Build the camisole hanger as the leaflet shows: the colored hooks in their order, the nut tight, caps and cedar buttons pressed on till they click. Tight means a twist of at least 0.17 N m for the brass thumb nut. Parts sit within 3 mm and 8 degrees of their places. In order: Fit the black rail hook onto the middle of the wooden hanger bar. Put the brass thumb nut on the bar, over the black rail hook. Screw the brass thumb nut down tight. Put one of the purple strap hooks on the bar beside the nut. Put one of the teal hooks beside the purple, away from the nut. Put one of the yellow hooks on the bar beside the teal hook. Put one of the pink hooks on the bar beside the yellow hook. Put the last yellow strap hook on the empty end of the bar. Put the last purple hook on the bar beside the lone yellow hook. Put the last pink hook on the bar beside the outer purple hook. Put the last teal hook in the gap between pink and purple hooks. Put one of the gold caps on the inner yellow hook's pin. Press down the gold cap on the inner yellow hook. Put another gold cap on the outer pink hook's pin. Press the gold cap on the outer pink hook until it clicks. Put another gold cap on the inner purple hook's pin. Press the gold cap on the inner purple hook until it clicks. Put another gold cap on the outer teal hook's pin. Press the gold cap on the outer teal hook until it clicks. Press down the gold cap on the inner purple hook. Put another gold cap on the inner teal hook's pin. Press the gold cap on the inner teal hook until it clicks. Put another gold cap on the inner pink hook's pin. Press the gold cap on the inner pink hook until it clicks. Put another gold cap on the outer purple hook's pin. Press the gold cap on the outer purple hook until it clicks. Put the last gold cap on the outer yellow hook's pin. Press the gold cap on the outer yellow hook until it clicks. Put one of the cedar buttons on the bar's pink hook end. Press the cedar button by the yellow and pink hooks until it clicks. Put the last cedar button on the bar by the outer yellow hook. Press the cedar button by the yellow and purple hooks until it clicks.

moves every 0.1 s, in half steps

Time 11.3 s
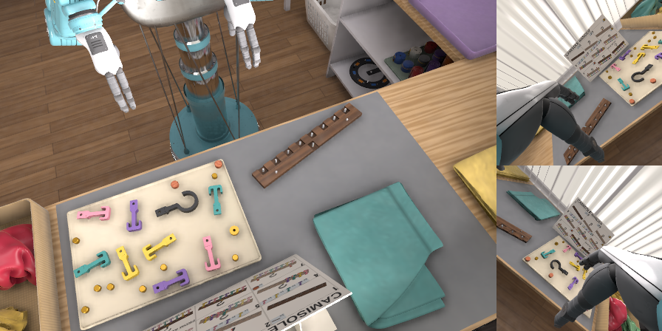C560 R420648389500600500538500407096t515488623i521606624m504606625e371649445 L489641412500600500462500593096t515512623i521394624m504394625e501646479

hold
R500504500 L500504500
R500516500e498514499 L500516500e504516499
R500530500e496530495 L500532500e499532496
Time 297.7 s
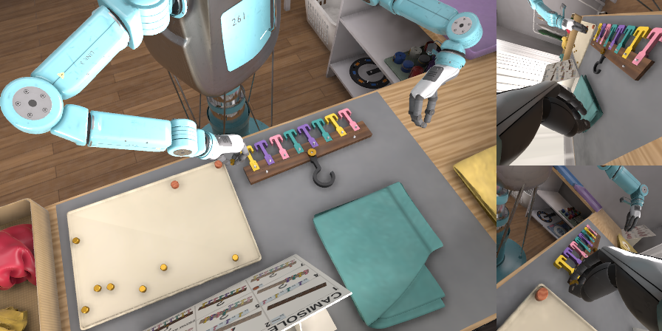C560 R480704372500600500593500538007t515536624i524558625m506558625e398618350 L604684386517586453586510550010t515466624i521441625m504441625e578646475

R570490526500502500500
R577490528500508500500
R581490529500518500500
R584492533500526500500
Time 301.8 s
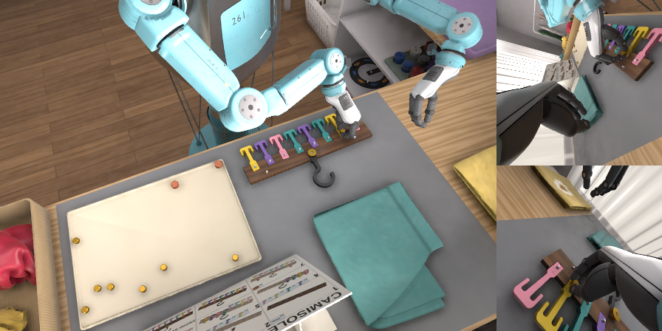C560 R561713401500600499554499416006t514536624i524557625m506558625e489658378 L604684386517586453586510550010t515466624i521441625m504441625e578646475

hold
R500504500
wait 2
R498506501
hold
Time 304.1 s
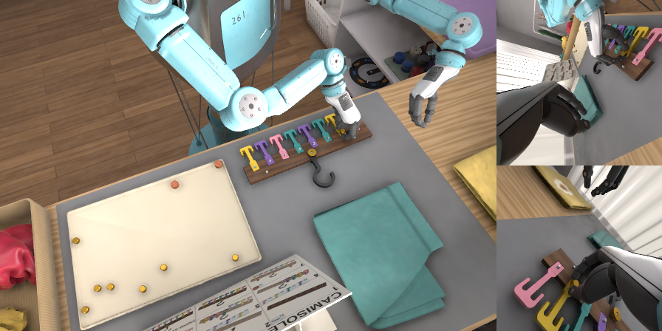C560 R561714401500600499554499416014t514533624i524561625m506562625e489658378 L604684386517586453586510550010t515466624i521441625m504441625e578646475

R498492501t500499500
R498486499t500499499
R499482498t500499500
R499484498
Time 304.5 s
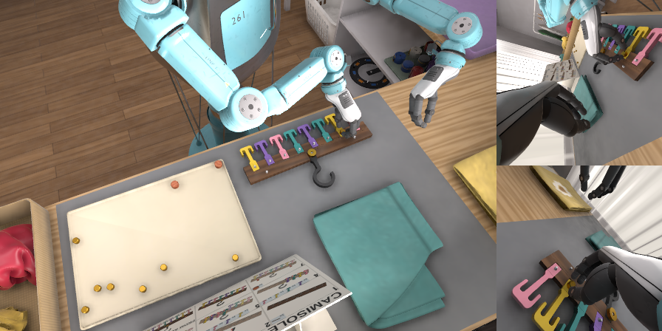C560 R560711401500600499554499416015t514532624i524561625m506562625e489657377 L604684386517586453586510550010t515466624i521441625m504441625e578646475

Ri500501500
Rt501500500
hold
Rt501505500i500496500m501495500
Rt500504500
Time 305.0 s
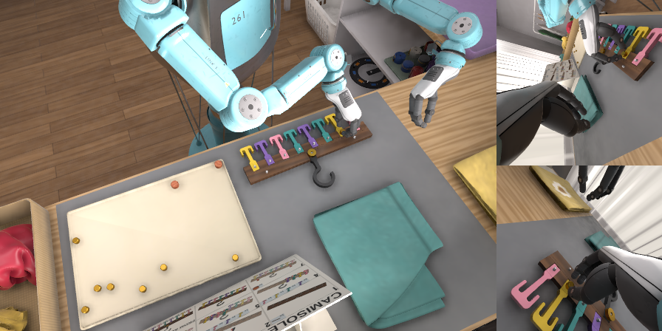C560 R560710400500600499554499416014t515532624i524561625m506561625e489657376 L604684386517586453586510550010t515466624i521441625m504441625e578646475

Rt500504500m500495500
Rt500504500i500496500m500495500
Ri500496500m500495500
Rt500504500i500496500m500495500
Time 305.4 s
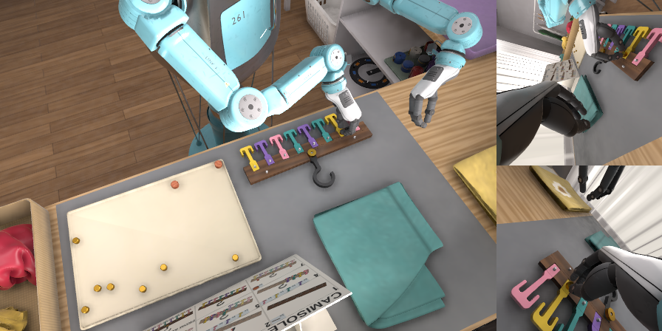C560 R560710400500600499554499416002t515538624i524556625m507554625e489657376 L604684386517586453586510550010t515466624i521441625m504441625e578646475

Rt500504500i500496500m500496500
R500498500t500504500i500496500
Rt500501500i499500500
R500500500t500506498i499497499m500497498
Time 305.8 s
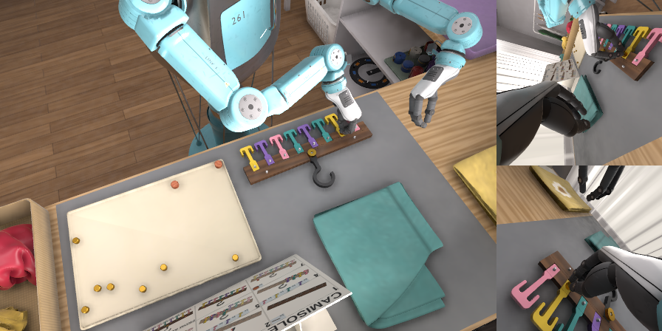C560 R560710400500600499554499416000t515541624i523552625m507551626e489657376 L604684386517586453586510550010t515466624i521441625m504441625e578646475

Rt501513496i498494498m499493497
Rt502519492i498491496m499491495
Ri498491496m499491495
R500502500t502517492
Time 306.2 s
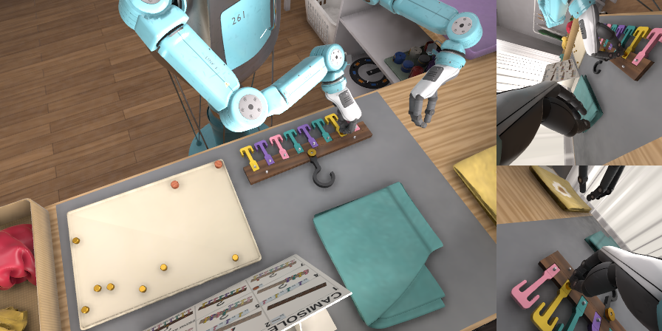C560 R560710400500600499554499416000t516544623i524551625m507549625e489657376 L604684386517586453586510550010t515466624i521441625m504441625e578646475

R502506501
R502510501
R500510500
R500508500
R500510500t501513495i498493498m498493497
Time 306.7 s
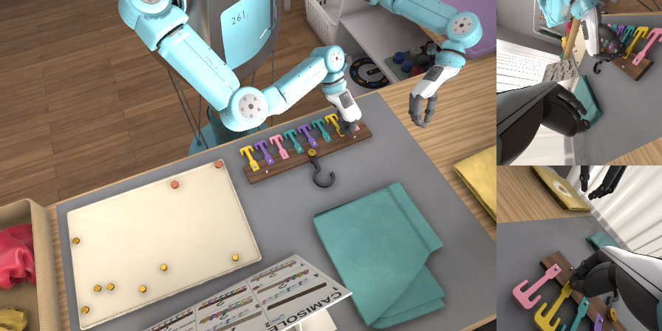C560 R561712401500600499554499416000t516544623i524550625m507549624e489657377 L604684386517586453586510550010t515466624i521441625m504441625e578646475

R500512500t500508498i499496499m498495499
R498516501t500504499i499498499m499497500
R498518501
R496518501
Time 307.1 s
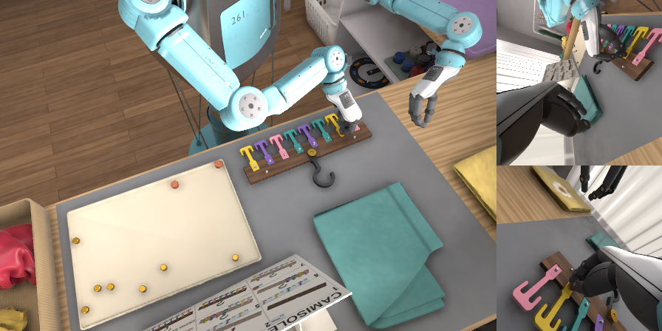C560 R561712401501600499554499416000t515542624i524551625m506547624e489657377 L604684386517586453586510550010t515466624i521441625m504441625e578646475

hold
hold
R496512501
R496506501
R496500501m500500499
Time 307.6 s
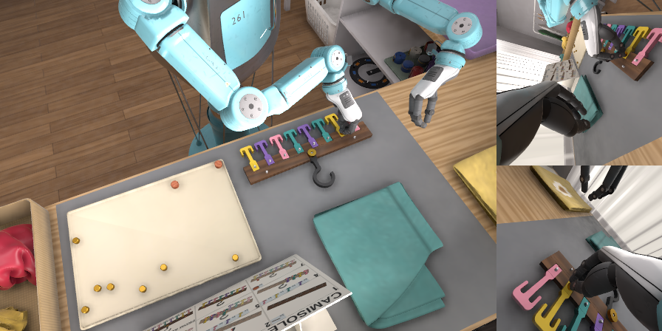C560 R561711401500600499554499416000t516542624i524551625m506548625e489657377 L604684386517586453586510550010t515466624i521441625m504441625e578646475

R496496501t500506498
R498496499t500502499i500501500m500503500
Rt500493500i501508501m500509501
Rt499488501i501511501m500512501
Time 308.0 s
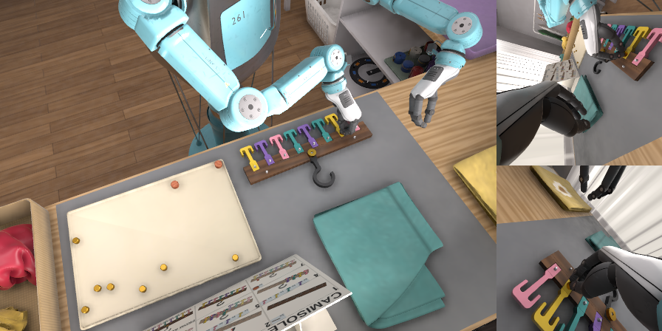C560 R560711401500600499554499416000t516540624i524555625m506555625e489657377 L604684386517586453586510550010t515466624i521441625m504441625e578646475

Rt499488501i500510500m500512500
Rm500507500
hold
hold
hold
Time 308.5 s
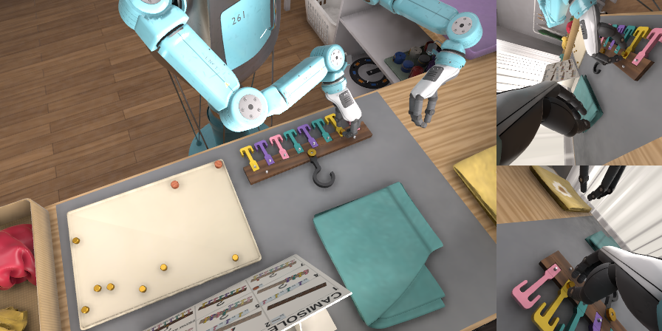C560 R560711401500600499554499416019t515530625i524563625m506564625e489657377 L604684386517586453586510550010t515466624i521441625m504441625e578646475

R500506500
R500512500
R500514500
R501512502
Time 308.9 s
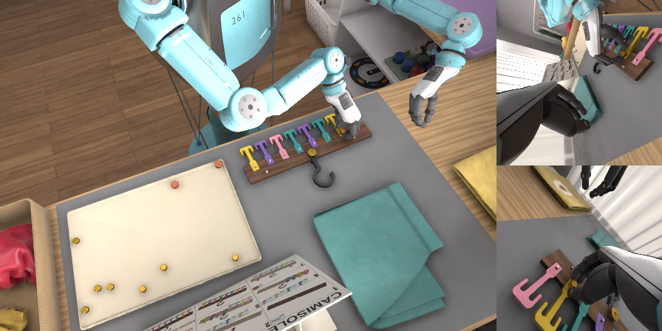C560 R560713400500600499554499416019t515530625i524563625m506564625e489658377 L604684386517586453586510550010t515466624i521441625m504441625e578646475

R501508502
R500504500
hold
Rt500504500i500498500m500497500
Rt500506500i500495500m500495500
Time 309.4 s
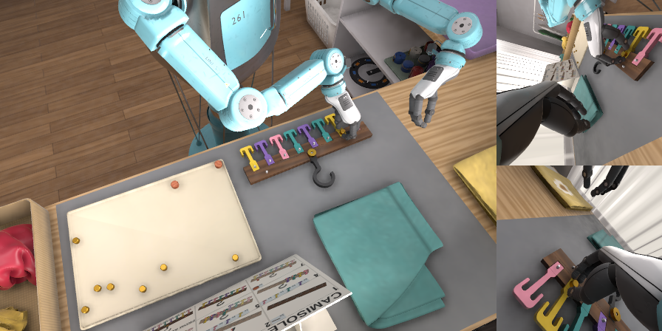C560 R560714401500600499554499416018t515531625i524563625m506563625e488658378 L604684386517586453586510550010t515466624i521441625m504441625e578646475

Rt500506500m500495500
Rt500506500i500495500m500495500
Rt500500499i500495500m500500499
R500500500t501507498i499498499m500497498
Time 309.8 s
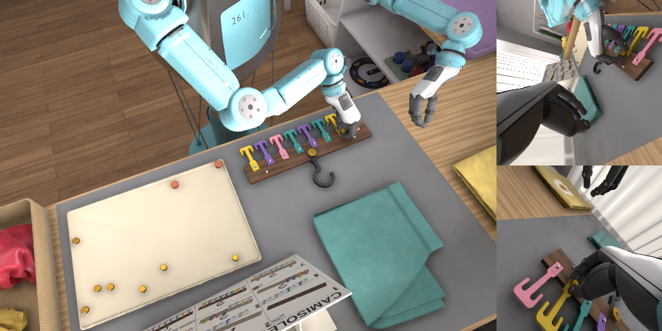C560 R560714401500600499554499416010t515534625i524558626m506560626e488658378 L604684386517586453586510550010t515466624i521441625m504441625e578646475

R500498500t501513495i499496498m500494497
R500496500
R500494500t501512496
Rt501510497i499495498m499494498
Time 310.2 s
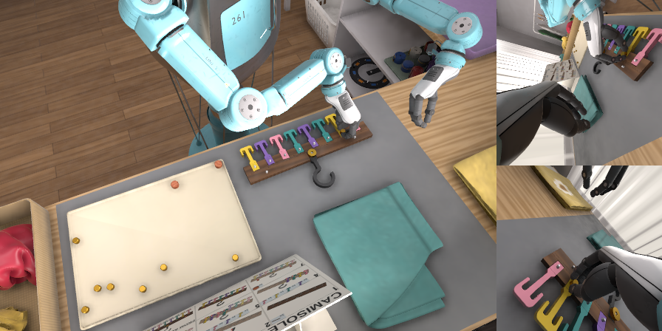C560 R560713401500600499554499416008t515536624i524559625m507560625e488658378 L604684385517586453586510550010t515466624i521441625m504441625e578646475

Rt501512496i498494498m499493497
hold
Rt501514496i498493498m500493497
Rt501515495m500492497
R500502500
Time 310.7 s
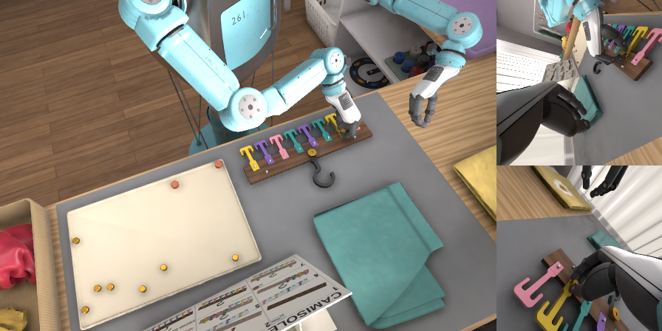C560 R560713401500600499554499416008t515537624i524559625m506559625e489658378 L604684386517586453586510550010t515466624i521441625m504441625e578646475

R500504500
R500504500
Rt501511496i499494498m499494497
Rt500504499i500498499m500498499
Rt500499500i500501500m500501500
Rt500499500i500502500m500502500
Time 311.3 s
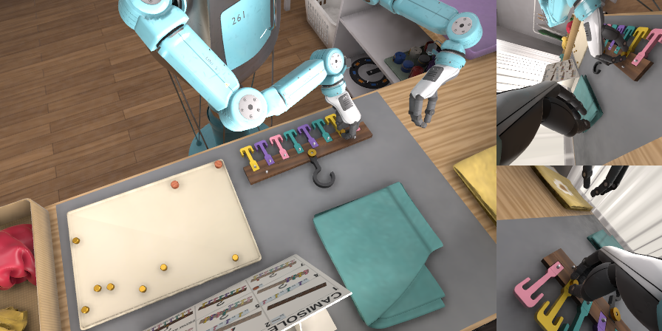C560 R561714401500600499554499416011t515535625i524560626m506561625e488658378 L604684386517586453586510550010t515466624i521441625m504441625e578646475

Rt500499500i500502500m500502500
Rt500498500i500503500m500502500
Rt500494500i500505500m500505500
hold
Ri500502500m500502500
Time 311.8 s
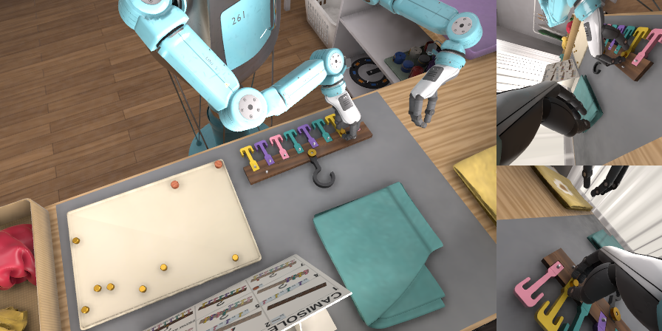C560 R560714401500600499554499416020t515530625i524564625m506565625e488658378 L604684386517586453586510550010t515466624i521441625m504441625e578646475

Rt500499500
hold
hold
R500496500e505494495
R499490498
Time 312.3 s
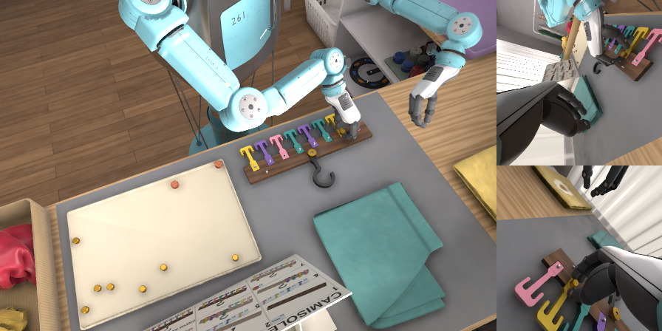C560 R560713401500600499554499416021t515529625i524565625m506565625e489658377 L604684386517586453586510550010t515466624i521441625m504441625e578646475

R499488496
R497486497
R494484493
R493484490
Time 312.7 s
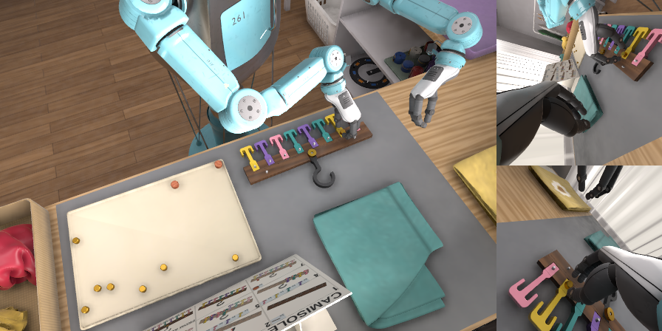C560 R559710399500600499554499416021t515529625i524565625m506565625e488657375 L604684386517586453586510550010t515466624i521441625m504441625e578646475

R490484486500498500500
R485484483500494500500
R480484479500490500500
R475484472500486500500
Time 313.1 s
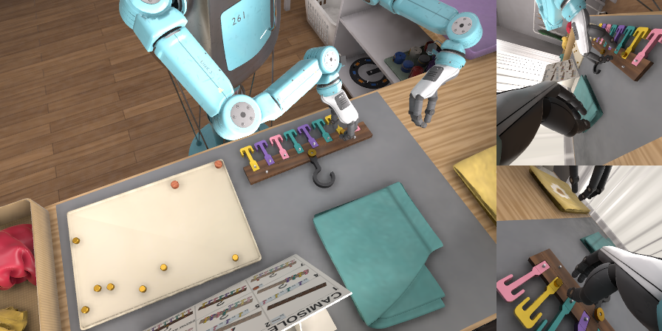C560 R556707395501600499558499419021t515529625i524565625m506565625e485656370 L604684386517586452586510550010t515466624i521441625m504441625e578646475

R472484466501482502500
R468484461501480502500e458478447
R465484456502478499500
R459486451500478500500
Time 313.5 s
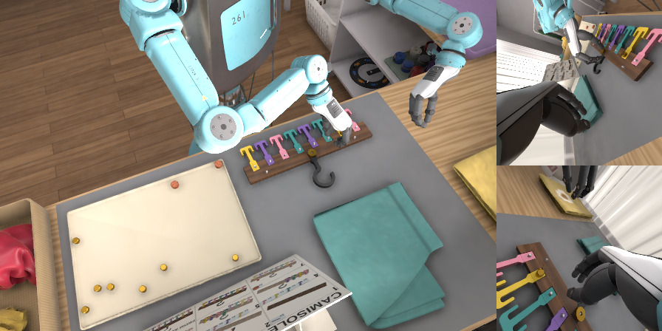C560 R549703387501600500570500428021t515529625i524565625m506565625e476652359 L604684386517586452586510550010t515466624i521441625m504441625e578646475

R454488446500478500500
R450490441500478500500
R446492434501478502500e417464448
R443494431501478502500
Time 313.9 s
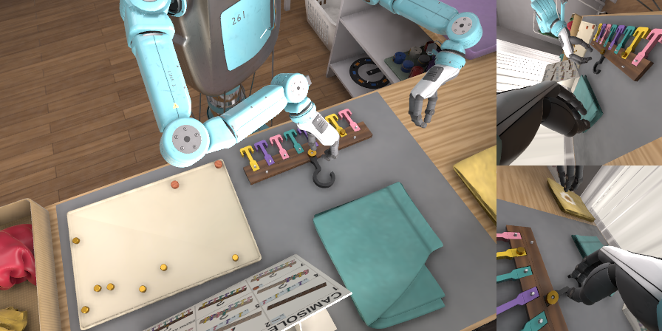C560 R537701374500600500581500441021t515529625i524565625m506565625e459646348 L604684386517586452586510550010t515466624i521441625m504441625e578646475

R440494427500478500500
R438496426502480499500
R437498424502480499500e404450477
R437500422500478500500
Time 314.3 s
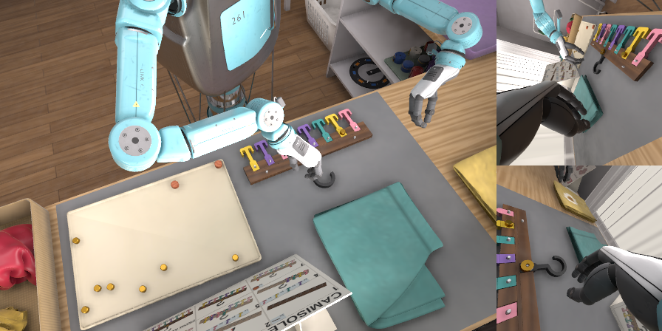C560 R524700358500600500589500455021t515529625i524565625m506565625e438637342 L604684386517586452586510550010t515466624i521441625m504441625e578646475

R434500421500478500500
R434502419500478500500
R435504423500478500500
R435504425500478500500t500499500i500501500
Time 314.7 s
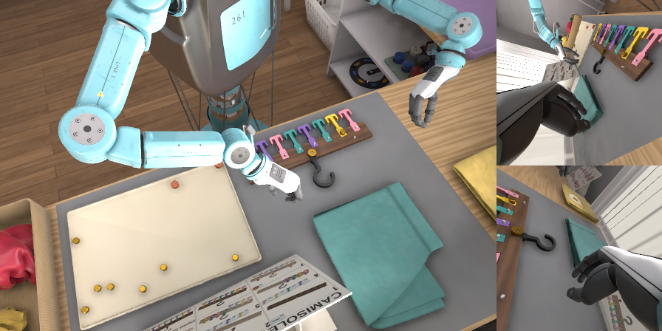C560 R510701341500600500595500470021t515529625i524565625m506565625e420628342 L604684386517586453586510550010t515466624i521441625m504441625e578646475

R438506428501478502500
R439508430501478502500
R444510433500478500500
R447510438500478500500
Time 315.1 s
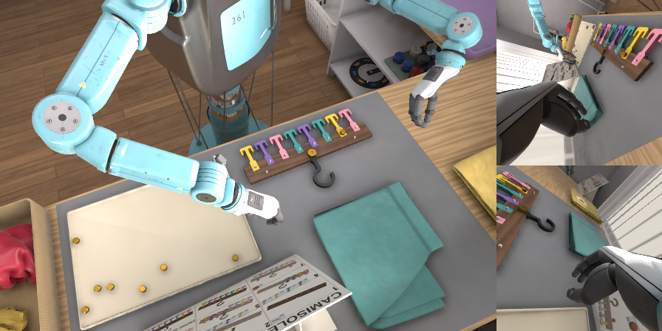C560 R497703327500600500599500485023t515528625i524566625m506565625e411622344 L604684386517586453586510550010t515466624i521441625m504441625e578646475

R453510443500478500500
R456512448500478500500
R460512455500478500500
R464510460500476500500
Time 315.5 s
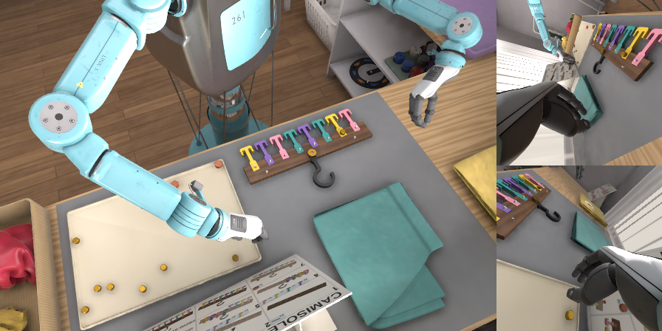C560 R487705316500600500600500501023t515528625i524566625m506565625e410622344 L604684386517586453586510550010t515466624i521441625m504441625e578646475

R472510466498476501500
R477512471498478501500
R481512476500482500500
R484512480500484500500
